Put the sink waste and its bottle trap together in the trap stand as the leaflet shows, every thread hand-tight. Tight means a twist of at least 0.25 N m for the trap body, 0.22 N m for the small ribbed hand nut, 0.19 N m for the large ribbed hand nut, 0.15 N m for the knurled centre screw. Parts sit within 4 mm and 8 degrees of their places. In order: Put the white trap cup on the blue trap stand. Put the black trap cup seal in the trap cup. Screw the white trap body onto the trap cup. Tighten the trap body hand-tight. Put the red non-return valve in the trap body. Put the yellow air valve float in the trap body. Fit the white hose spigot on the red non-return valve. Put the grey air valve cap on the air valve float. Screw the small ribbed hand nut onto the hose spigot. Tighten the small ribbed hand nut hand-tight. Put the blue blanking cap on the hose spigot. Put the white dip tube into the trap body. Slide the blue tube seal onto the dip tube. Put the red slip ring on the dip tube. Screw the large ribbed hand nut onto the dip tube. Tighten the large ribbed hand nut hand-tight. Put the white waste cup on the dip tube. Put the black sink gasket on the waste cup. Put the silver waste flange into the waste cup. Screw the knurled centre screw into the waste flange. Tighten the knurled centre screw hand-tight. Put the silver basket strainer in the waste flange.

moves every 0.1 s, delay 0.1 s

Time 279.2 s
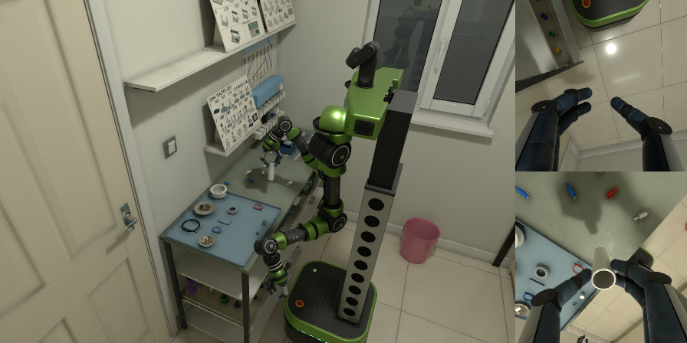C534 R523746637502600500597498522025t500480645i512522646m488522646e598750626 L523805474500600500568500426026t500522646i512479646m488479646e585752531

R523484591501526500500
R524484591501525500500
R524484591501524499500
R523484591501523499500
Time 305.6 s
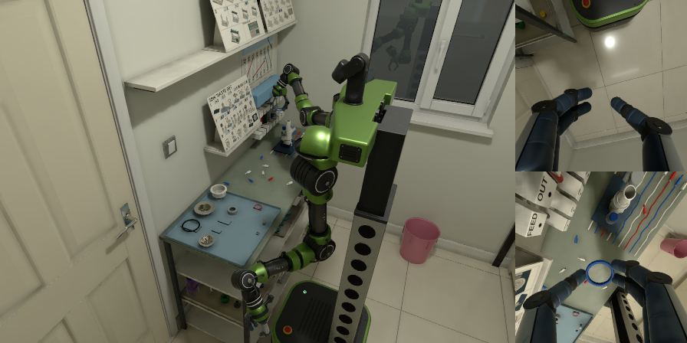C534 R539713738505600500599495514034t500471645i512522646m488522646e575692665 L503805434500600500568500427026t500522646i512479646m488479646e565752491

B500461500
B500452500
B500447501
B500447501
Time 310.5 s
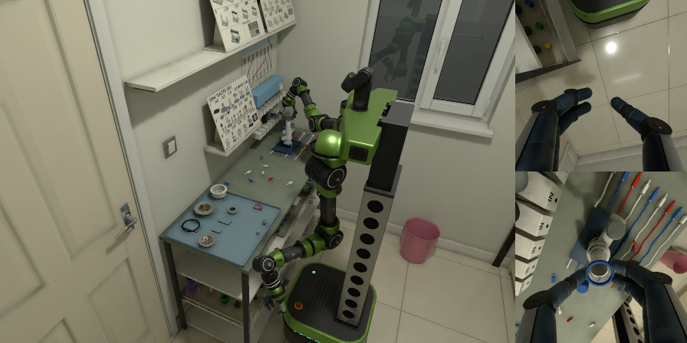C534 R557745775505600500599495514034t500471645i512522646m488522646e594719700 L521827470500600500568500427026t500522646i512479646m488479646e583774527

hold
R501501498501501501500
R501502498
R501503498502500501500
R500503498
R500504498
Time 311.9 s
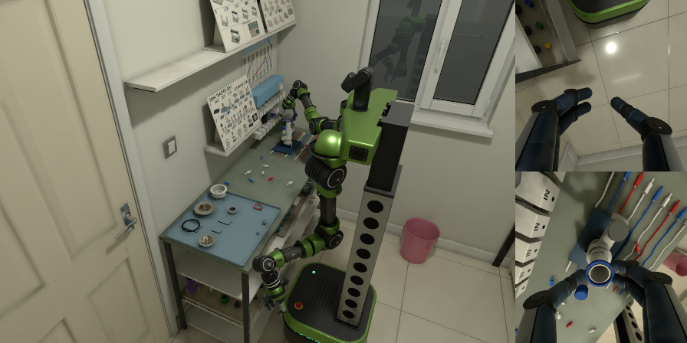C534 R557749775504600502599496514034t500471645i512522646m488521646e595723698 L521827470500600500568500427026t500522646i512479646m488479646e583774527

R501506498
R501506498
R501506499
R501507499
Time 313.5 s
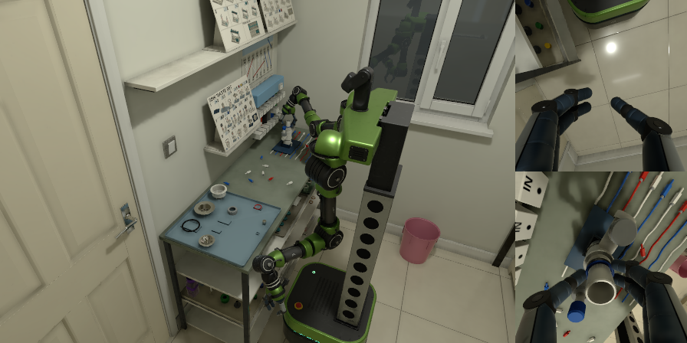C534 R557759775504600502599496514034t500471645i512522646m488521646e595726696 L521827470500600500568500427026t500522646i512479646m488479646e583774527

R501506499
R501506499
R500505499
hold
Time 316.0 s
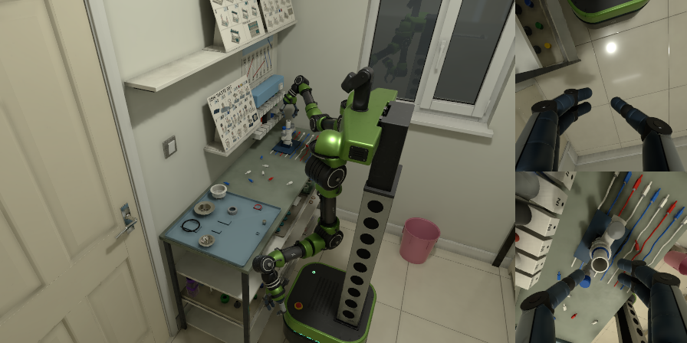C534 R557741775500600500599500513046t500468645i512531646m488531647e596719700 L521827470500600500568500427026t500522646i512479646m488479646e583774527

hold
R497501489501499500500t500499500i500501500m500501500
R494504478503498501500
R489509461508497504500
R486512448515497507500
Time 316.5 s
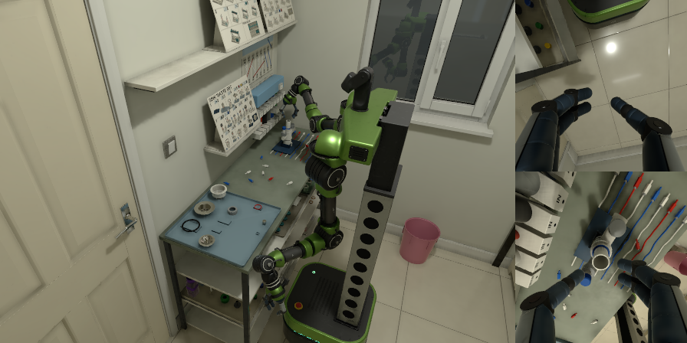C534 R557741773499600501599500514047t500468645i512531646m488531647e595721699 L521827470500600500568500427026t500522646i512479646m488479646e583774527

R483515435517496508500
R480517424517495509500
R477519417513493508500
R475521412510492507500
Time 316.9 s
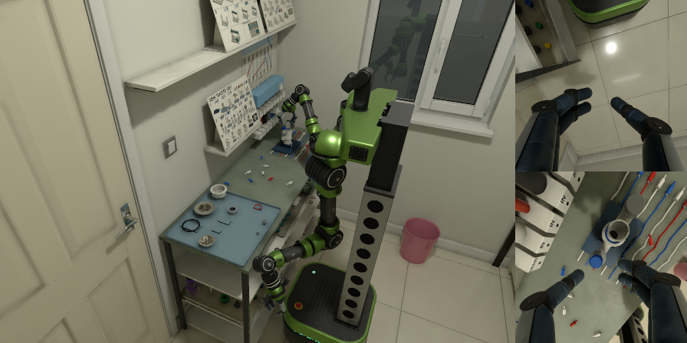C534 R551746756491598518598505519047t500467645i512531646m488532647e596744684 L521827470500600499568499427026t500522646i512479646m488479646e583774527

R475521411506491505500
R475522411503490504500
R475522412500489503500
R474522412498488502500
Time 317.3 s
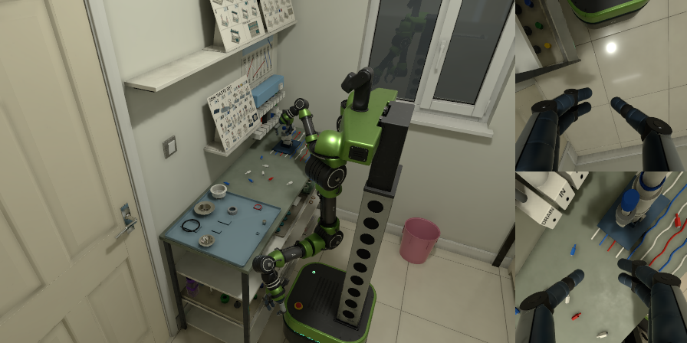C534 R543752729483595526596509528047t500467645i512531646m488532647e596760663 L521827470500600500568499427026t500522646i512479646m488479646e583774527

R474522413497487500500
R474521413496486498500
R474522413495485497500
R474522413495484497500
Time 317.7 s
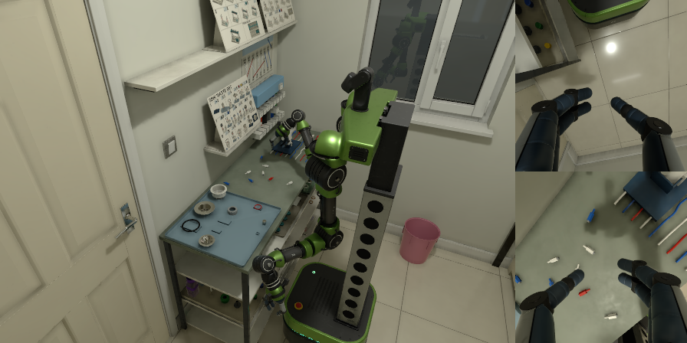C534 R534759702479595522591510540047t500467645i512531646m488532647e597768646 L521827470500600500568499427026t500522646i512479646m488479646e583774527

R474522413495483497500
R474521414495482496500
R474521414495481495500
R473522414494481492500
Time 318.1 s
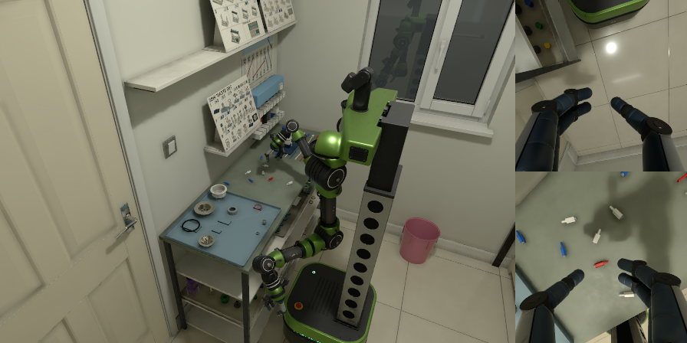C534 R527766678480597515584509553047t500467645i512531646m488532647e599772634 L521827470500600500568499427026t500522646i512479646m488479646e583774527

R473522414493481489500
R472522413493481485500
R472522413494481484500
R472522413496480487500
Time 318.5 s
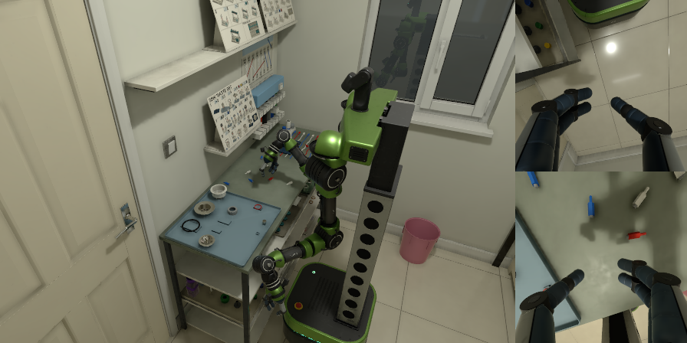C534 R517773648489599505571505570047t500467645i512531646m488532647e597772627 L521827470500600500568500427026t500522646i512479646m488479646e583774527

R473521413497481492500
R475521415498482496500
R477519423499484499500
R482515438499488500500
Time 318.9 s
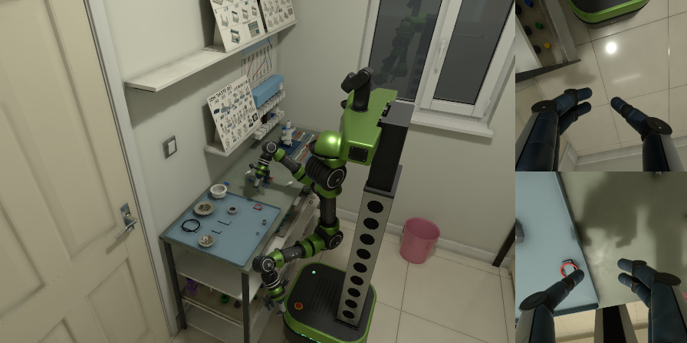C534 R509780621500600501555499583047t500467645i512531646m488532647e590771622 L521828470500600500568499427026t500522646i512479646m488479646e583774527

R488510457499492501500 L501500500
R493506476
hold
hold
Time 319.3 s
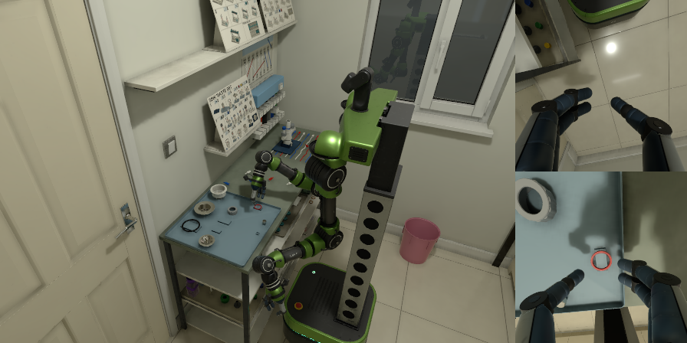C534 R504785604501600500546499589047t500467645i512531646m488532647e587770618 L521828470500600500568500427026t500522646i512479646m488479646e583774527

R500499499500499500500
hold
hold
hold
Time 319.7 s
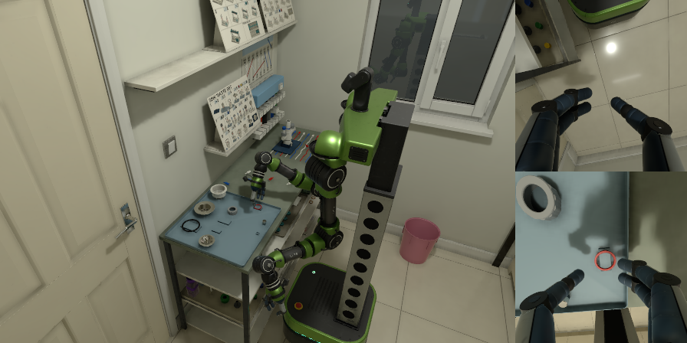C534 R503785603500600500545500589047t500467645i512531646m488532647e587770617 L521828470500600500568500427026t500522646i512479646m488479646e583774527

R502506501501500500500
R503513502502501500500
R503521502
R503526502
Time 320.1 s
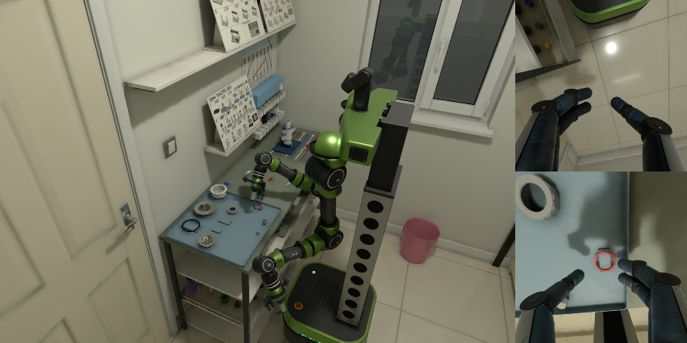C534 R503786604501600501545499589047t500467645i512531646m488532647e587770617 L521828470500600500568500427026t500522646i512479646m488479646e583774527

R502526501501500500500
R502523501
R501516500
hold
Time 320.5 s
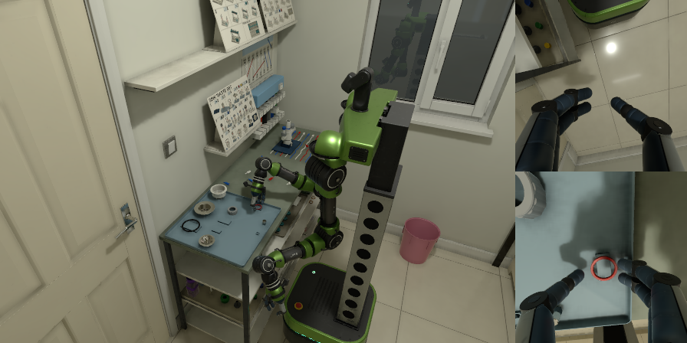C534 R504794604501600502545498589047t500467645i512531646m488532647e591771617 L521828470500600500568500427026t500522646i512479646m488479646e583774527

R501503500500500500500
hold
hold
Rt500503500i500497500m500496500
Rt500504500i500496500
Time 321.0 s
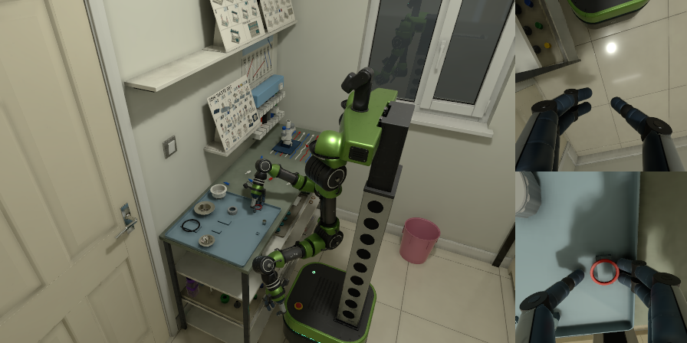C534 R504796604501600503545497589047t500467645i512531646m488531646e591772617 L521828470500600500568500427026t500522646i512479646m488479646e583774527

Ri500496500m500495500
Rt500504500i500496500m500496500
Rt500504500i500496500m500496500
Rt500504500i500496500m500496500
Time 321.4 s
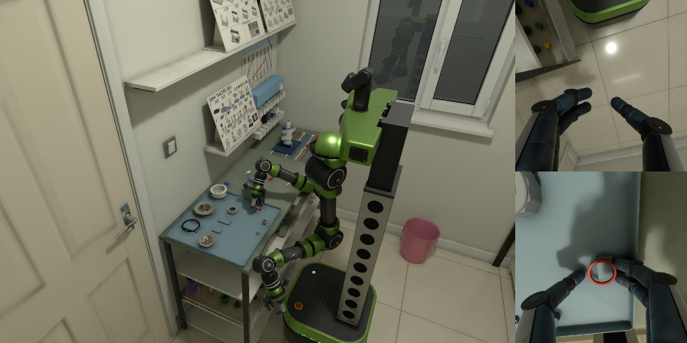C534 R504796604501600502545498589041t500469645i512527646m488526646e591772617 L521828470500600500568500427026t500522646i512479646m488479646e583774527

Rt500504500i500496500m500496500
Rt500504500i500496500m500496500
Rt500500501i500501500m500500501
Rt500503499i500499499m500498499
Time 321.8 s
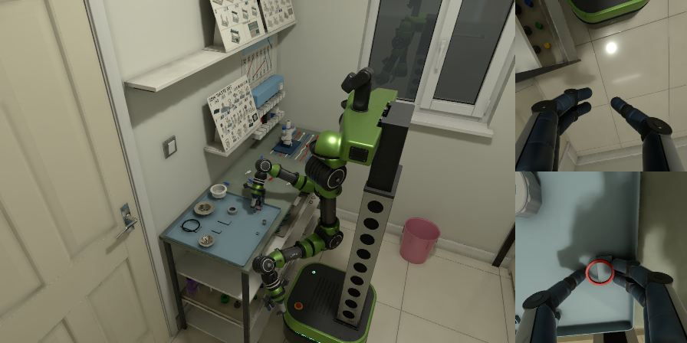C534 R504796604501600502545498589037t500470645i512523646m488523647e592772617 L521828470500600500568500427026t500522646i512479646m488479646e583774527

Rt500507498i500496499m500495498
hold
hold
Ri500496499m500496499
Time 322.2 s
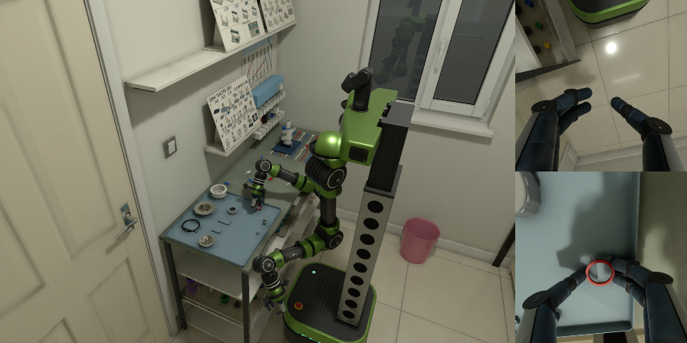C534 R504796604501600502545498589035t500471645i512523646m488523646e592772617 L521828470500600500568500427026t500522646i512479646m488479646e583774527

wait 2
R502491501
R503481505500501500500
R508473524500506500500
R515470546500512500500
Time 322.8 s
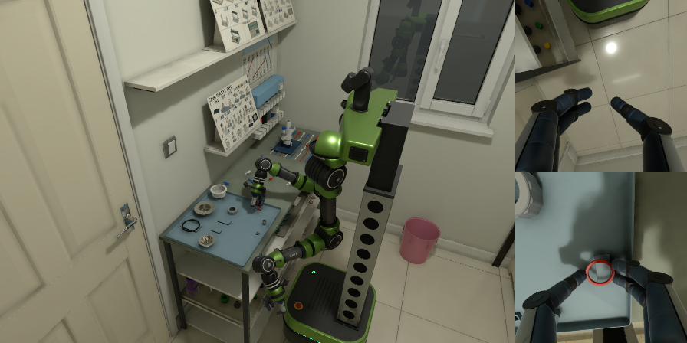C534 R504793605501600502546498589035t500471645i512523646m488523646e591772617 L521828470500600500568500427026t500522646i512479646m488479646e583774527

R521471566500517500500 L501499500
R525473577500520500500
R527474582500522500500
R527474583500523500500
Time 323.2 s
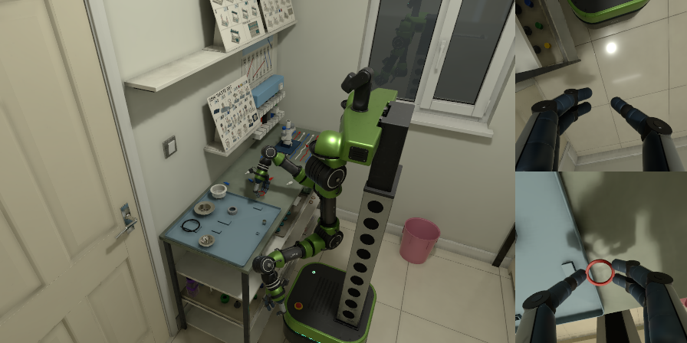C534 R510784625501600502561498579035t500471645i512523646m488523646e593772621 L521828470500600500568500427026t500522646i512479646m488479646e583774527

R527474583501523500500
R527474584501524500500
R528474584502523502500
R528474584504523506500
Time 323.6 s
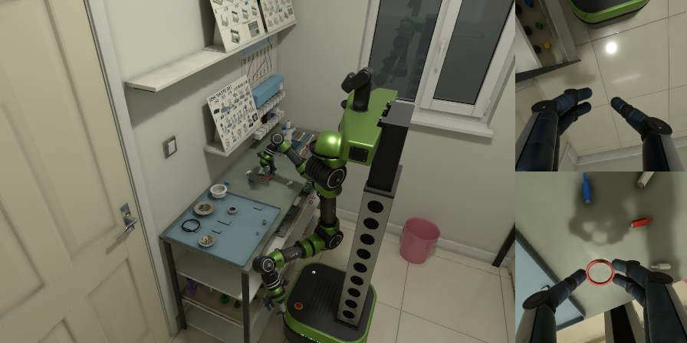C534 R518776651501600501579499562035t500471645i512523646m488523646e594772628 L521828470500600500568500427026t500522646i512479646m488479646e583774527

R528474583506523509500
R528474583508523511500
R528474583507522509500
R528474584505521505500
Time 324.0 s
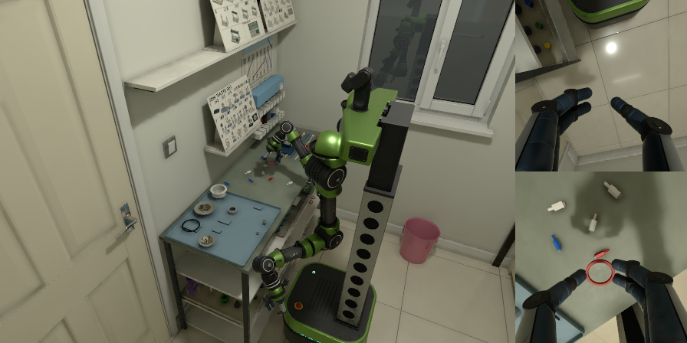C534 R526769673494600506590503543035t500471645i512523646m488523646e595771636 L521828470500600500568500427026t500522646i512479646m488479646e583774527

R527474584503520502500
R527474584501519500500
R526474584500519499500
R526473584499518498500
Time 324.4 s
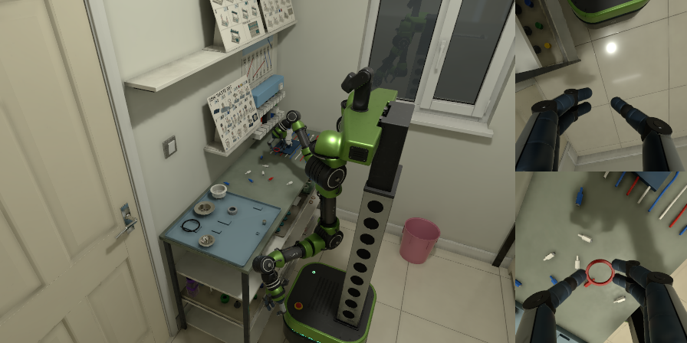C534 R535761703491599511598506520035t500471645i512523646m488523646e594767648 L521828470500600500568500427026t500522646i512479646m488479646e583774527

R526473584495517495500
R526473584491516492500
R526473584490515492500
R526473584492514494500t500505500i500495499
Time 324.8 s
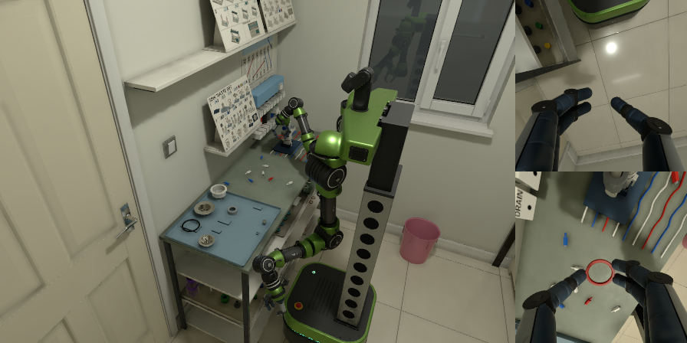C534 R543753730499600505600501501035t500471645i512523646m488523646e591756667 L521827470500600500568500427026t500522646i512479646m488479646e583774527

R527472583496513497500
R527473582499512498500
R527475581500511499500
R525481576501510499500
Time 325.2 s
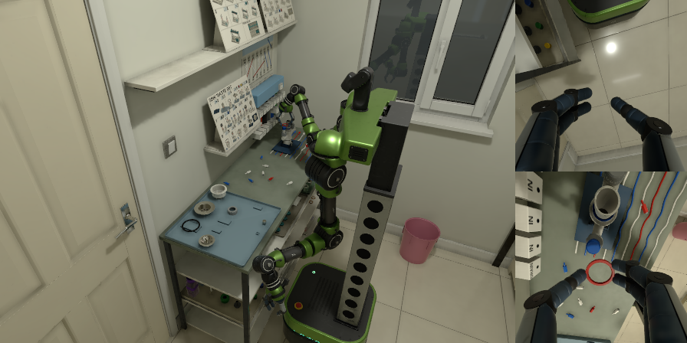C534 R550746753503600499599497489035t500471645i512523646m488523646e592739686 L521827470500600500568500427026t500522646i512479646m488479646e583774527

R519495557
R512508535502504500500
R505512516
hold
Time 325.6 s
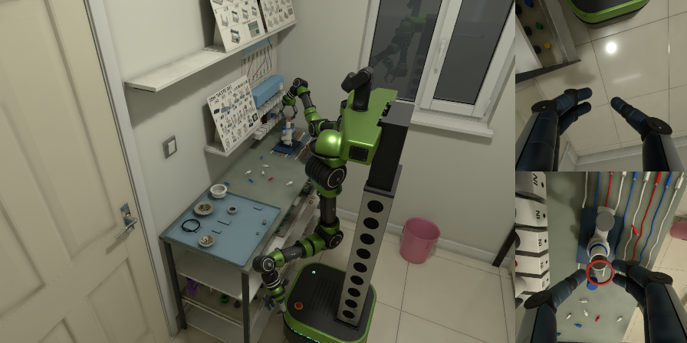C534 R557744774504600498598496480035t500471646i512523646m488523646e594725697 L522827470500600500568500427026t500522646i512479646m488479646e583774527

hold
hold
hold
hold
hold
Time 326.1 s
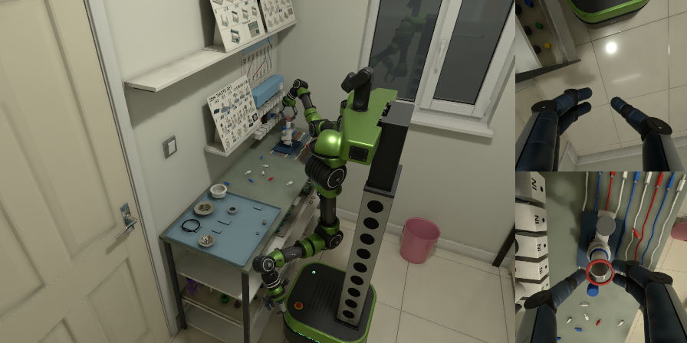C534 R557745775504600499598496479035t500471646i512523646m488523646e595726697 L521827470500600500568500427026t500522646i512479646m488479646e583774527

R500500498501500501500
R500502497502500501500
R500503497503500501500
R500503498503500501500
R500503498
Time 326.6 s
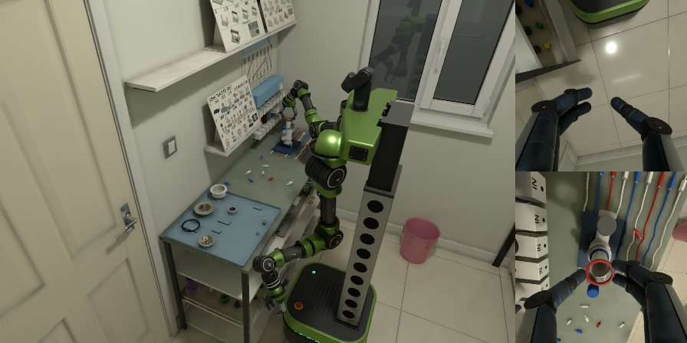C534 R557746774503600501598498479035t500471646i512523646m488523646e595727696 L522827470500600500568500427026t500522646i512479646m488479646e583774527

R500504498
R501505498
R501505499
R501505499
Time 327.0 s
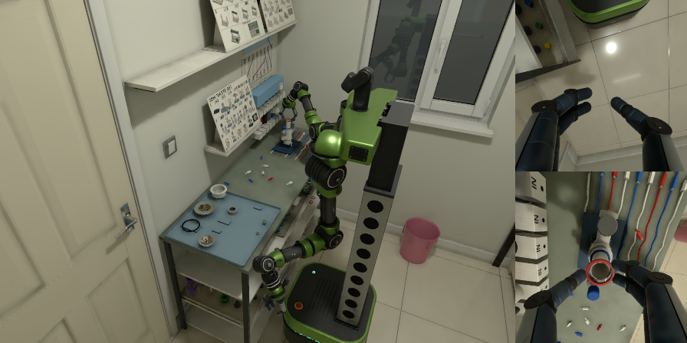C534 R557748774502600503598498479035t500471646i512523646m488523646e595729695 L522827470500600500568500427026t500522646i512479646m488479646e583774527

R501505499
R500506499
R500506499
R500506499m500497500
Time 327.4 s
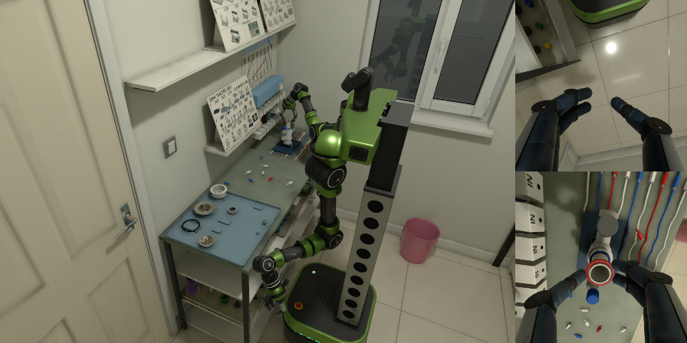C534 R557750775502600502598498479035t500471646i512523646m488523646e595730694 L522827470500600500568500427026t500522646i512479646m488479646e583774527

R500506498
R501506498
R501506498
R501506499
